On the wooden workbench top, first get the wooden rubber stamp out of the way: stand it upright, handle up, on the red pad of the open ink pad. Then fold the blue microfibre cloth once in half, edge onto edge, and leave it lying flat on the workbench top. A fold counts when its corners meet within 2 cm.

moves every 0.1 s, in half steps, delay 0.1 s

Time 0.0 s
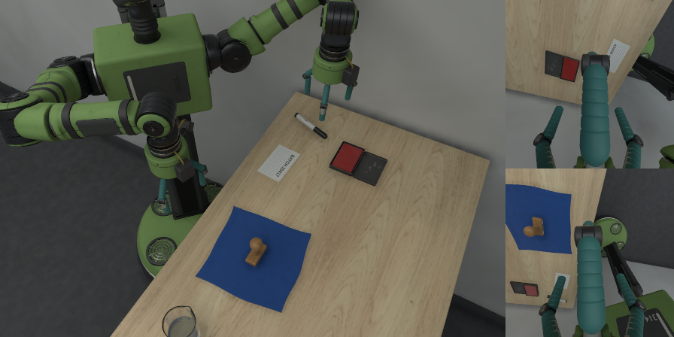C551 R451683379500600500404500474102e382637389 L537670434500600500403500474102e542629502

hold
R500496500 L500496500
R500486500e500486500 L500486500e500486500
R500470500e500468500 L500470500e500470500
R500452500e500452500 L500452500e500452500
R499436502e502442501 L500436500e498440499
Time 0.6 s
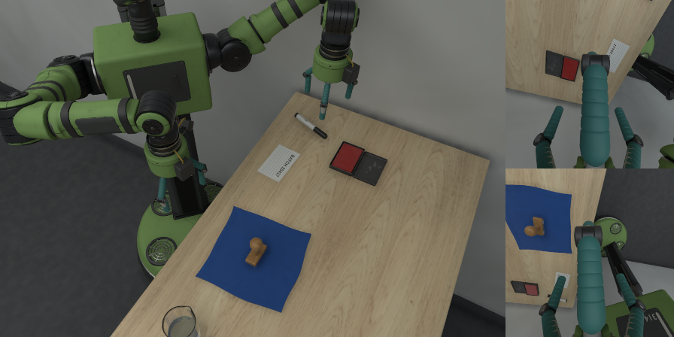C551 R451680379500600500404500474102e382633389 L537667434500600500403500474102e542626502

R499430502e501438503 L500430500e496436498
R500436500e502440501 L500436500e498440499
R500440500e502442501 L500440500e498442499
R501446498e500444500 L500446500e500444500
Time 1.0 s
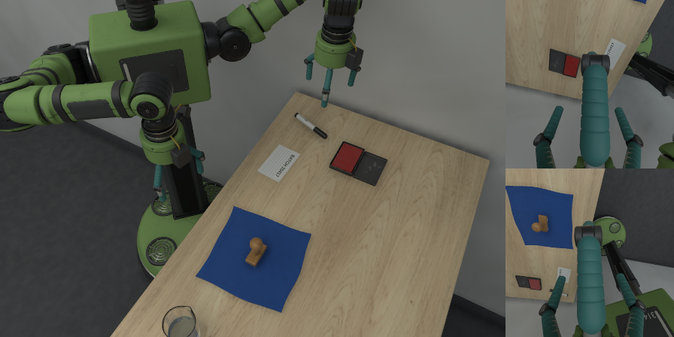C551 R451669379500600500404500474102e383623389 L537657434500600500403500474102e541616502

R500444500e500444500 L500444500e500444500
R500446500e500444500 L500446500e500444500
R500444500e500444500 L500444500e500444500
R500444500e500444500 L500444500e500444500
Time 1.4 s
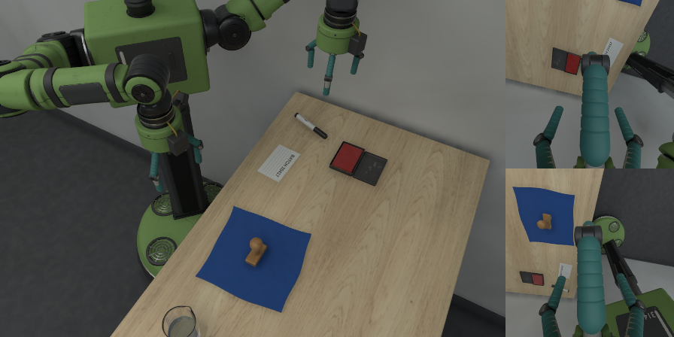C551 R451661379500600500404500474102e383615389 L537648434500600500403500474102e541607502

R500446500e500444500 L500446500e500444500
R500450500e499446497 L500450500e502448501
R500462500e499454497 L500462500e504456502
R500476500 L500476500e504472502
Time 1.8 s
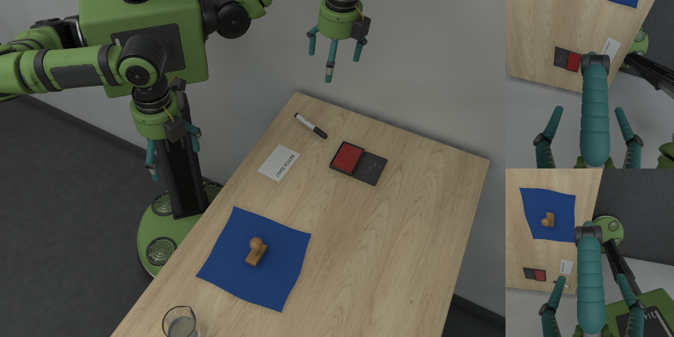C551 R451652379500600500404500474102e383606389 L537640434500600500403500474102e542599502

R500490500
hold
hold
hold
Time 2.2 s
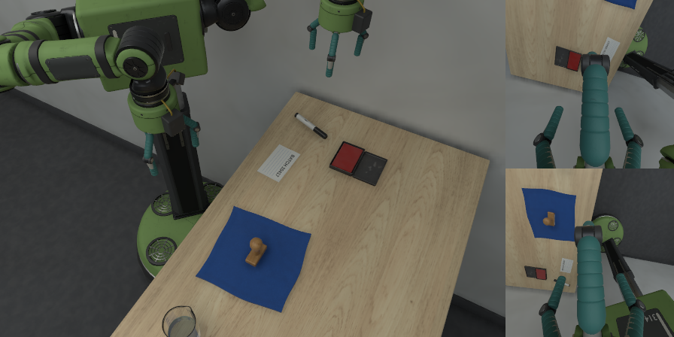C551 R451650379500600500404500474102e382604389 L537638434500600500403500474102e542597502

L492536498505498521494
L485574495511496541489
L479610492514494558500
L478626489515492565495
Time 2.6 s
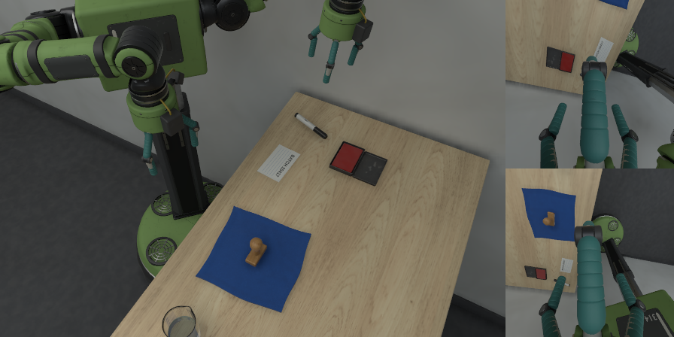C551 R451650379500600499404500474102e382604389 L535646434484599504405486472091e545603500

L475640488510488570500
L470650488507484572495
L464656487501480570500e531636495
L461658483495478564495
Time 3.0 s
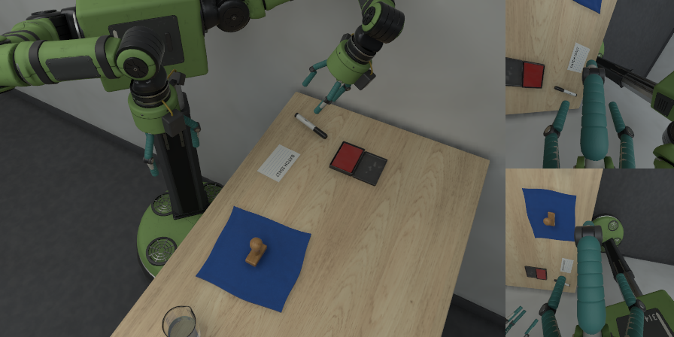C551 R451650379500600500404500474102e382604389 L531669431447585506420453464080e552622497

L458658477490478555500
L453656468486476547494e499632506
L444652459484478537500e490636497
L440648450485480526495
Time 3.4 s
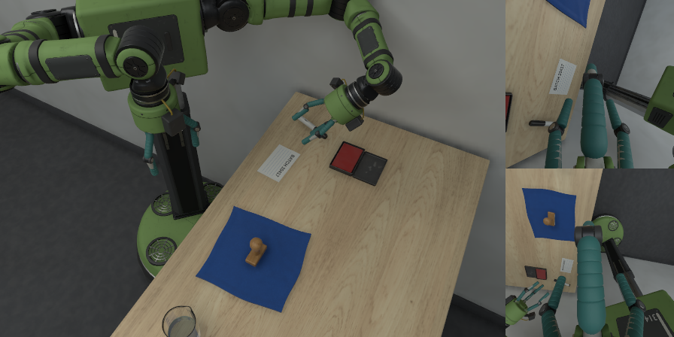C551 R451650379500600500404500474102e382604389 L524694427425566494442430459068e553643498

L438636431489486508500
L441616408495492491500
L449576379503498477500
L457534356507502468500
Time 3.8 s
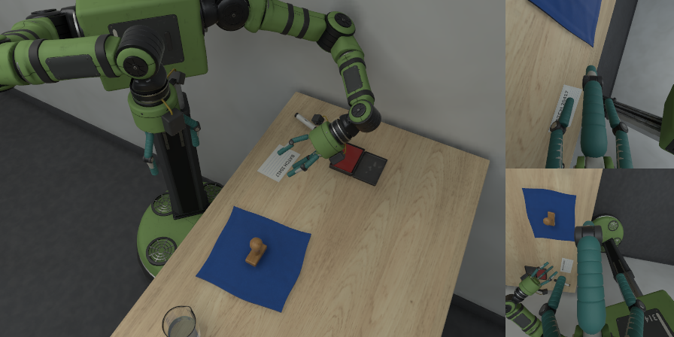C551 R451650379500600499404500474102e382604389 L515714415425565488445428458063e548665490

L462498343510502467500
L462476338512502468500
L462466338520504470500
L464464344526506470500
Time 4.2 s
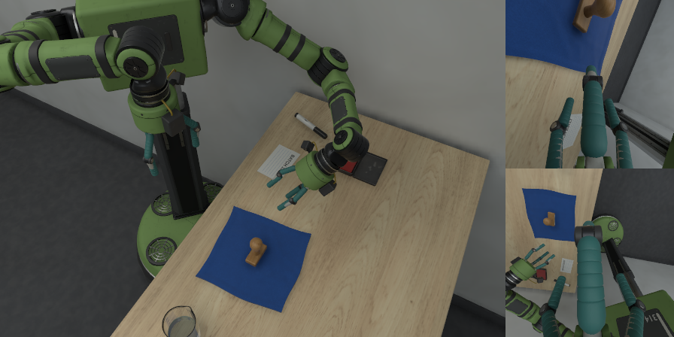C551 R451650379500600499404500474102e382604389 L508713390436577494433441455063e541673464

L463468363533508469500
L462474383537508469500
L462480405538508468500
L465484422535506466500
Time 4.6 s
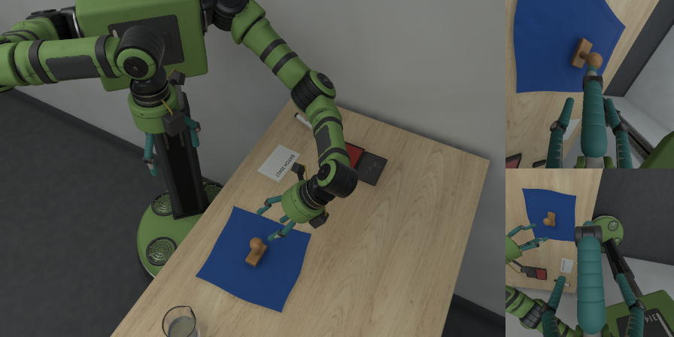C551 R451650379500600499404500474102e382604389 L502709370449585512423461449063e525664433

L474488449526504470500
L485492472
hold
hold
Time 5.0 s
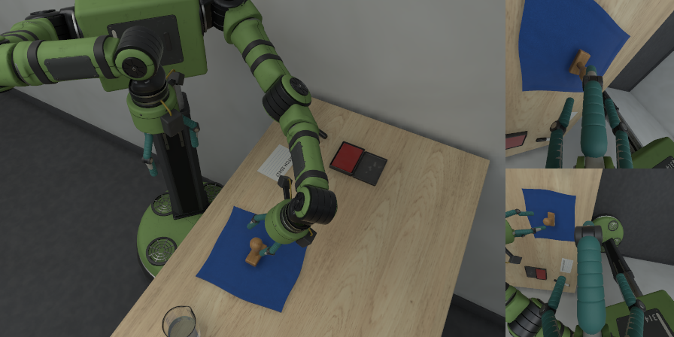C551 R451650379500600500404500474102e383604389 L498707363461589523418477447063e512654420

hold
hold
L498504499
L493520501
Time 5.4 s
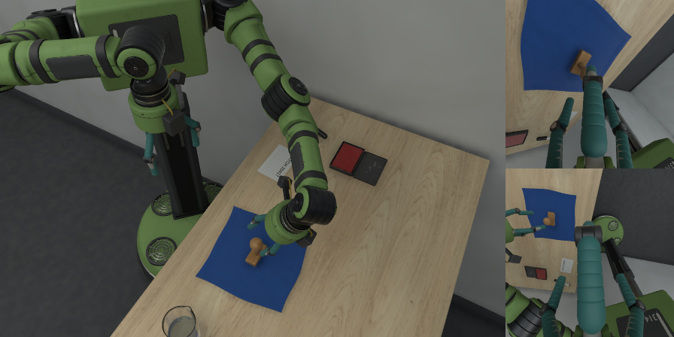C551 R451650379500600500404500474102e382604389 L499707363461589523418477447063e511654420

L488542505
L479564510
L476578513
L473574514
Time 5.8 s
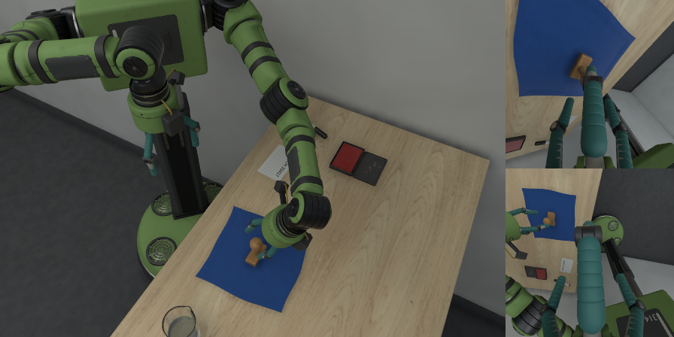C551 R451650379500600500404500474102e382604389 L496715364461589523418477447063e511658421

L477560511500500500483
L483538507
L491522505500500500463
L494512504
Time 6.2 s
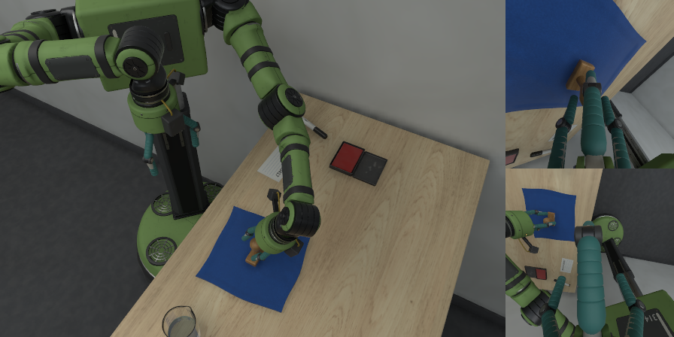C551 R451650379500600500404500474102e382604389 L493723366461589523418477447031e510663422

hold
hold
hold
hold
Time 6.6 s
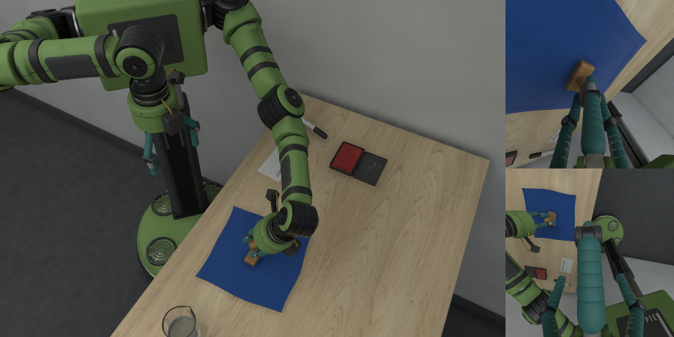C551 R451650379500600500404500474102e382604389 L493723366461589523418477447030e510663422

L503482499
L505458503
L515434514
L530424535e568494538
L552440562e587504563
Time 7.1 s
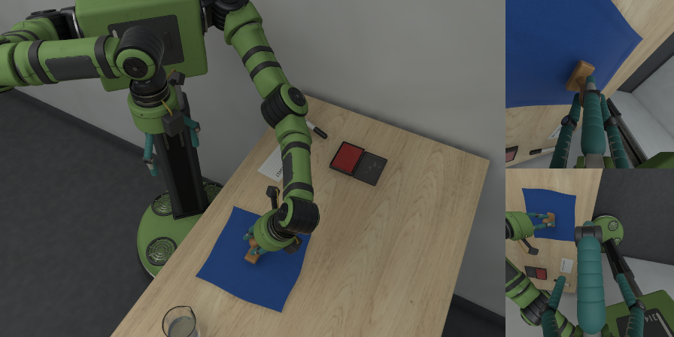C551 R451650379500600500404500474102e382604389 L494717367461589523418477447030e515663425

L571464587502498501500e600506583
L584486602e603506598
L590496607e596502603
L591498610
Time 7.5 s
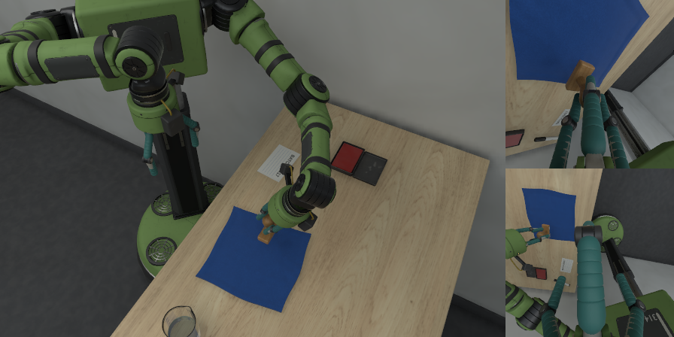C551 R451650379500600500404500474102e382604389 L505711379461590522418478447030e531664439

L591498610
L591496610
L591496610
L592498608
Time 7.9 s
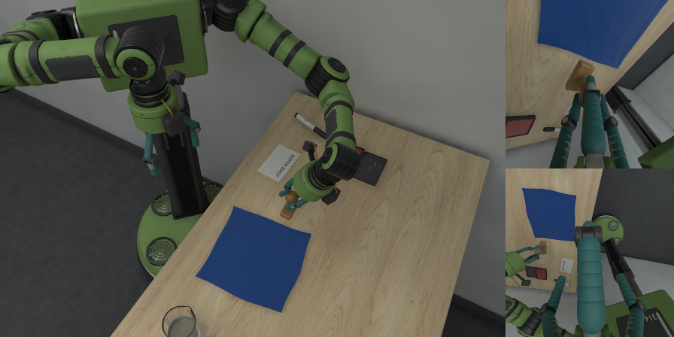C551 R451650379500600500404500474102e382604389 L519711396461589522419477446030e543663456

L592498608500500500500
L590498607
L590496607
L590496607
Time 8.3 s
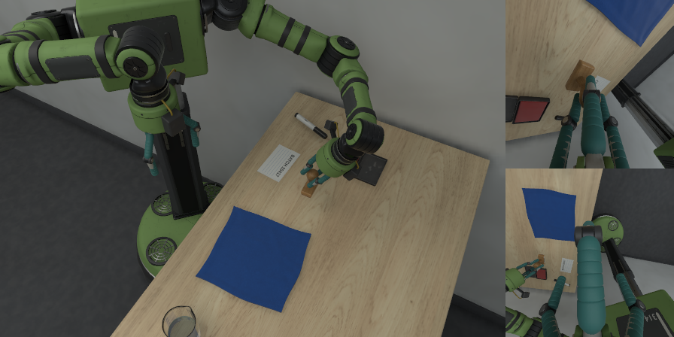C551 R451650379500600500404500474102e382604389 L534711413460589522419477446030e550658472

L592496608502498501500
L592496608
L591498605
L586502601
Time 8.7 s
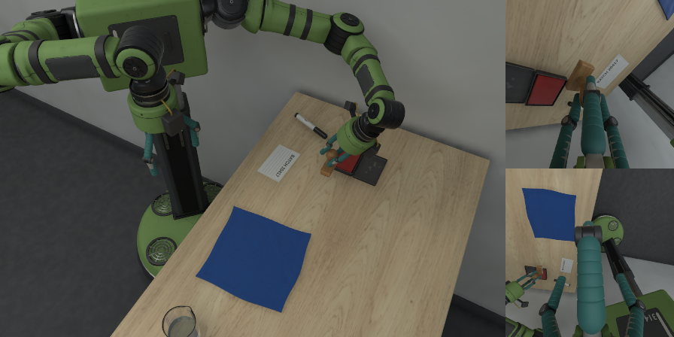C551 R451650379500600500404500474102e382604389 L548710430460589522419477446030e553650486

L579508593
L557524569501500498500
L537538543
L516536521
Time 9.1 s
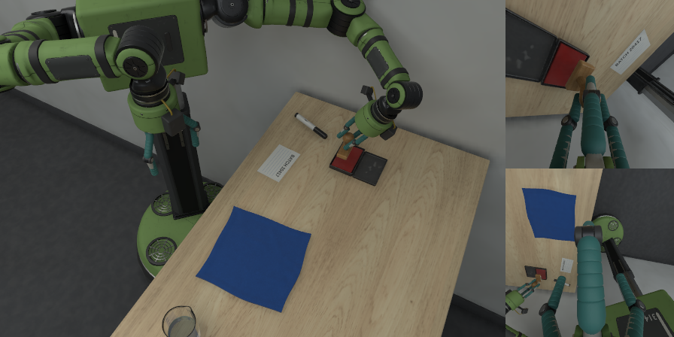C551 R451650379500600500404500474102e382604389 L560712443460589522420477445030e553645492

L507524508
hold
hold
hold
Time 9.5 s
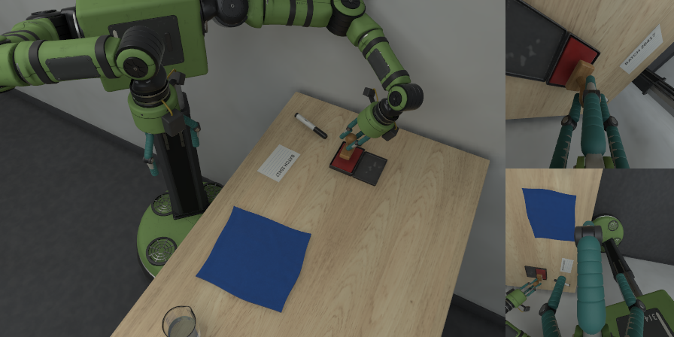C551 R451650379500600500404500474102e383604389 L561716445460589522419478445030e553646493

hold
L504510497498500499500
L506520496497500496500
L506526496
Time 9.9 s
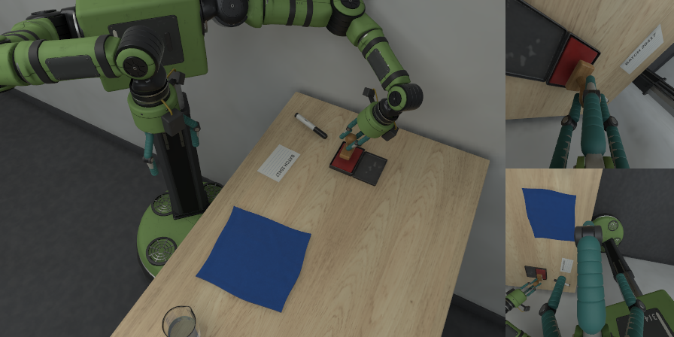C551 R451650379500600500404500474102e383604389 L562717445461589522419478445030e553646492

L503524499
L500518500
L500512500498500499512
L500504500
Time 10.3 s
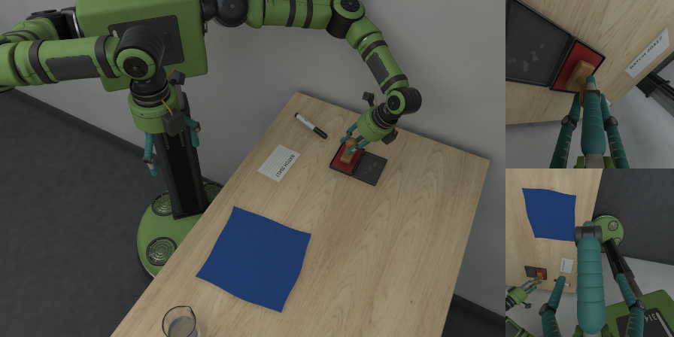C551 R451650379500600500404500474102e383604389 L562720445462590521419478445030e553648492

L500500500500500500523
L500496500
hold
L501496498
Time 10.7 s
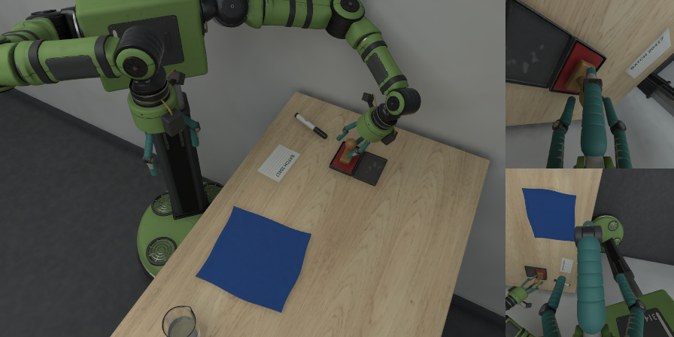C551 R451650379500600500404500474102e383604389 L562720445462590521419478446056e553648492

hold
hold
hold
R510520507504510502486 L509478495
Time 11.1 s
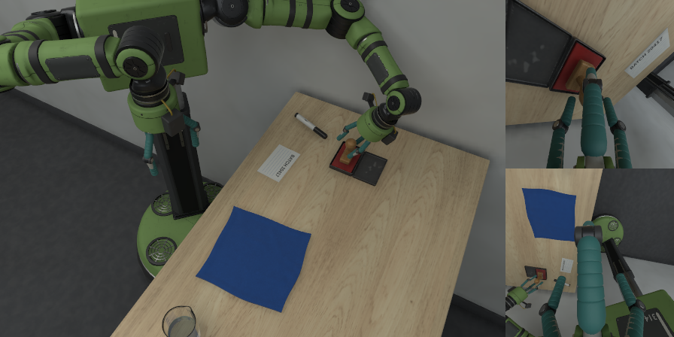C551 R451650379500600500404500474102e383604389 L562720445462590521419478446056e553648492

R522542515506522501472 L517454488498500499500
R537572525513538502500 L518426469490502497500
R549594531514550503468 L506414447480506495500
R558616540518562504500 L470434412462512492500
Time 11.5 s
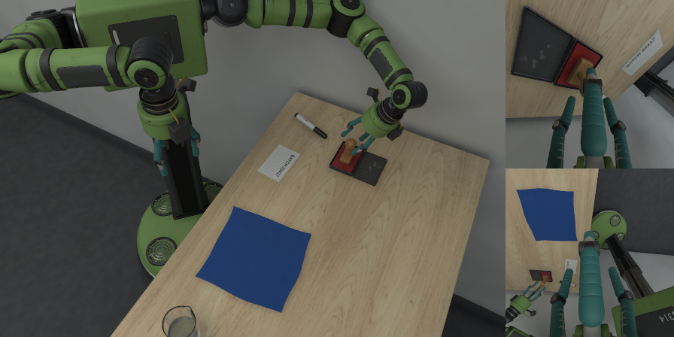C551 R456659382500600505401500490063e387608388 L564711441463591517418477447056e553646492

R566632546521570504482 L436466381445516489477
R572640549522574504500 L410498362433518487500
R574644550525576503485e563578498 L397514353427520486500
R575644551525576503500 L391522350424520487500
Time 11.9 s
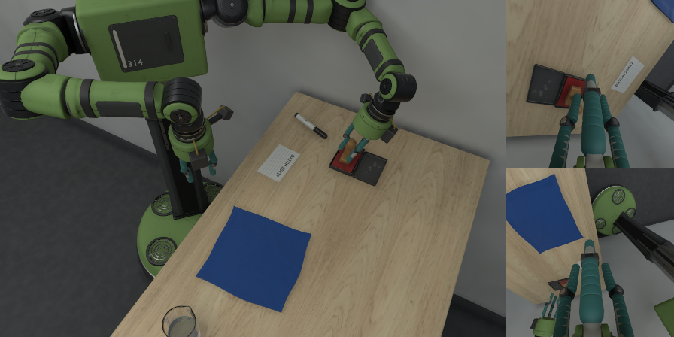C551 R467680389501599517404496528035e396620386 L553708421470595491412469464033e554643494

R577646552522578504500 L390526347422520486500
R577646552522578504500 L389528349422522486500e496540480
R574644548521576504500 L390532352424520487500e494554468
R563636540519564503500 L400544368438516489500e488572456
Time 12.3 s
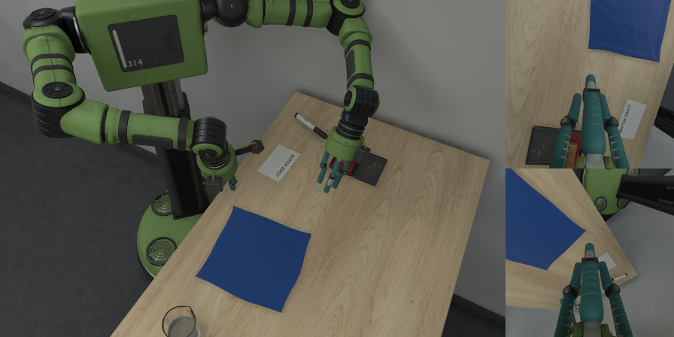C551 R479703397508596528424488564034e406633388 L536712398474586457407466488033e553648491

R548626530513548500500 L413558388454512493500
R529606519509530500500 L434566418
R513586509 L454564444
R505554503 L473546469
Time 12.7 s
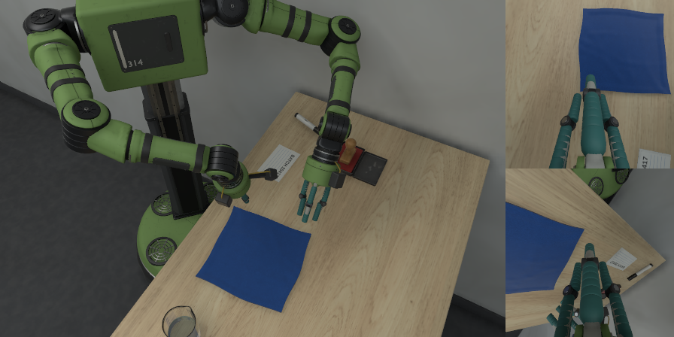C551 R485721401513594532439482578034e411646391 L525721383474577442405467500033e550661483

L487528485496500498500
R500510500
hold
hold
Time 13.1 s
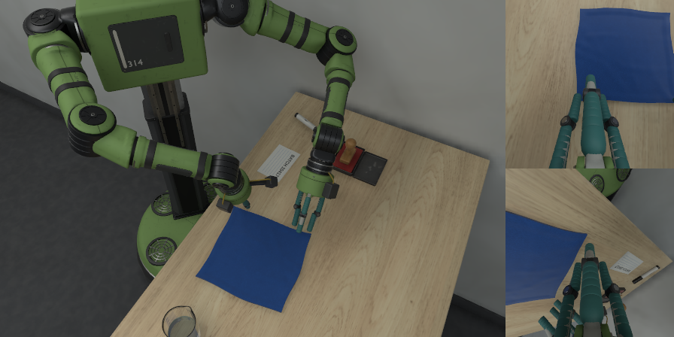C551 R485725401514594532440483578034e412648392 L523725381474577441405468500033e549663481

hold
R501520498 L498520499
R502538496 L499536497
R502550496 L499548497
R502548496 L501544498
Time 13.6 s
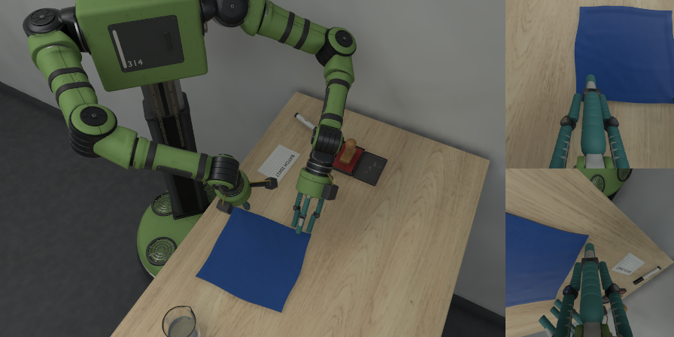C551 R485728401514594532440482578034e412651393 L523728381474577441405468500033e548666481

R502534496 L497532501
R503522495498500499491 L498520504500500500491
R504512493 L495512506
R506512492500500500490 L492514507502500501490
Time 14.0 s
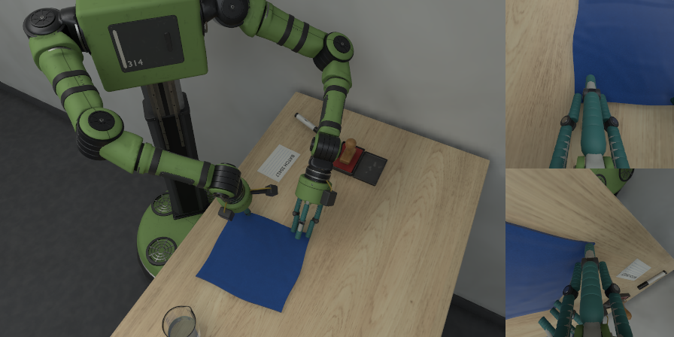C551 R485733400514594531440483578028e414654395 L522732381474576441405468500024e547667480

R507510490502500501491 L492514507502500501492
R508512488500500500490 L495512506503500499491
R506510492500500500493 L495512506
R505510494499500502494 L498510504501498498495
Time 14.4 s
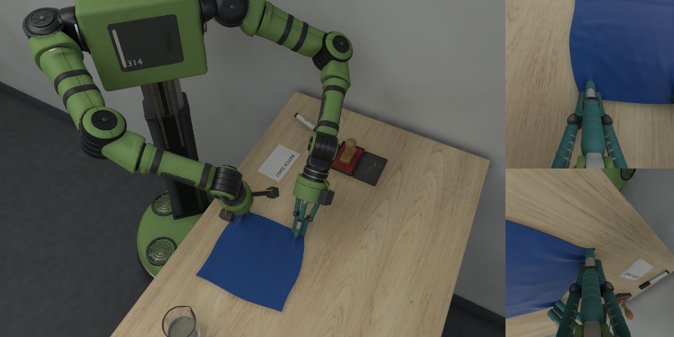C551 R486733399514594531440483578010e415655396 L521733382474576441405468500010e547668481

L498510504502500501495
R502506496 L501506503
L502506501502500501500
hold
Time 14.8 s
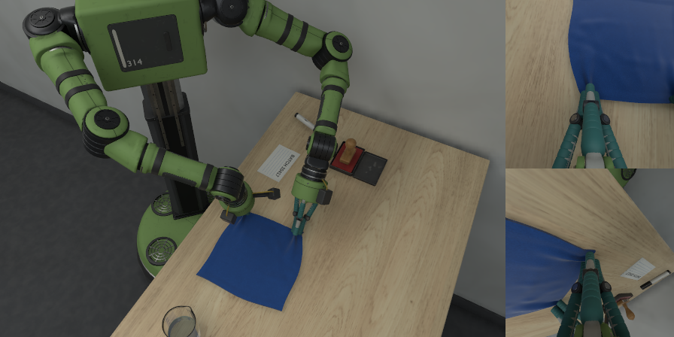C551 R487734399514594531440483578006e416655396 L521733382474576441405468500005e547668481

L502506501503500499490
hold
hold
hold
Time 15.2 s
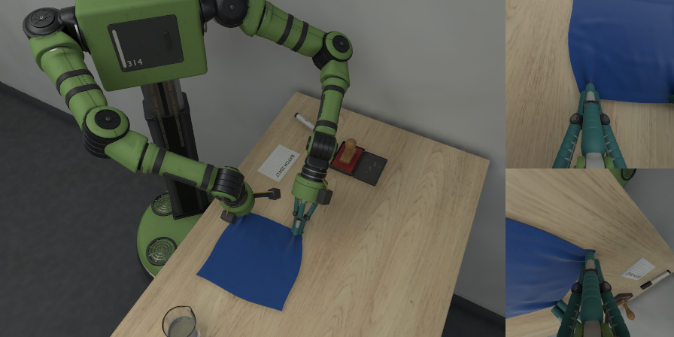C551 R487734399514594531440483578006e416655396 L521733382474577441405468500004e547668481

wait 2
R497492492500500500500 L500494496
R494476486501500498500 L497478487
R490456475500500496500 L492460476503500499500
R486440466501498494490 L487442467505500498500
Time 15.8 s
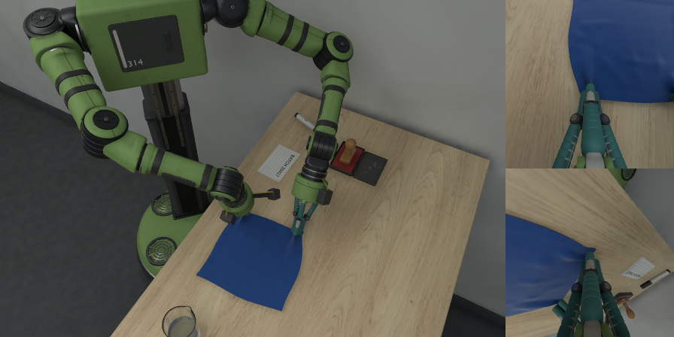C551 R486731397515594531440483578006e414653395 L520731381474577442405468500004e547667480

R479430456500498491500 L481432457509500495500
R474428445501500489500 L477428448512500495500
R470436434501500485500 L473436437514500494500
R468448424503500481500 L469448427517498493500
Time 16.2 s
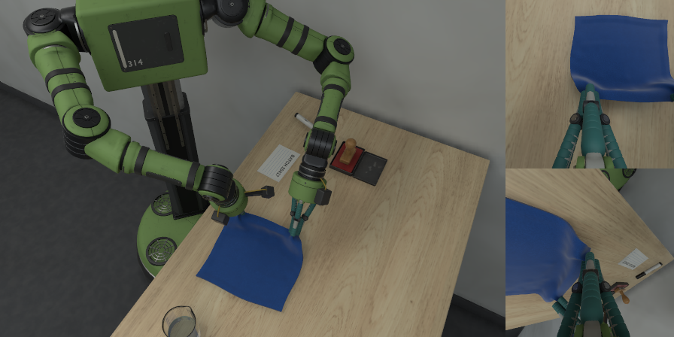C551 R483720389520593531439487578005e407647390 L517720374476581446405470498004e546667472

R463466417503498477500 L467466419521498490500
R461482412503498472500 L463480412523498489500
R459504411503498472500 L462500414524500487500
R460524413501498471500 L463518417523500489500
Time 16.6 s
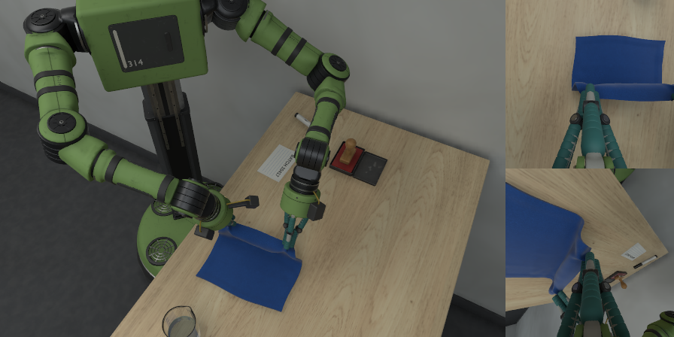C551 R477716376532589533437494577005e397648386 L512716361480588456403476495004e539668454

R464542420501498476500 L467538423523500489500
R470554425501498476500 L470550429521500490500
R474560436499498479500 L474556440518500491500
R477560446500498482500 L478556449514500494500
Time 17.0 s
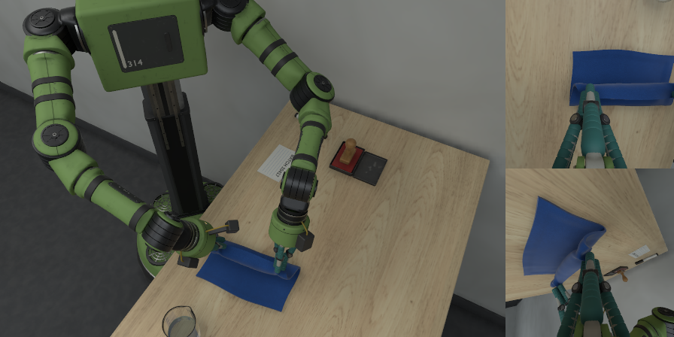C551 R471723363543584534435502576005e396656387 L506723349485593467402482492004e526668437

R481552457 L484548461510500494500
R486540466499500493500 L486540469
R490526479 L492524480
R496514489499500497500 L495514491501500498500
